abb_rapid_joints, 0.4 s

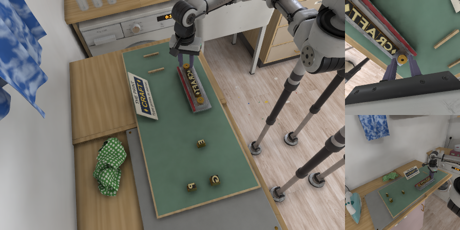R joints 97 92 -84 117 -86 94 -39, 582 -267 935, 0 0 -100, 86 -51 0, 31. Torso joints 634. Base. Camera 760 387 1624, -7 -53 -84, -96 26 -8
MoveAbsJ [96.5,91.5,-84.3,117.1,-86.1,94.3,-38.6], vmax, fine, tool0;
g_MoveTo 30.9;
Set_torso [634.4];
Set_base [0.0,0.0,0.0];

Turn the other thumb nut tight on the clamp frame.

MoveAbsJ [96.4,92.0,-83.6,117.0,-85.3,94.6,-38.6], vmax, fine, tool0;
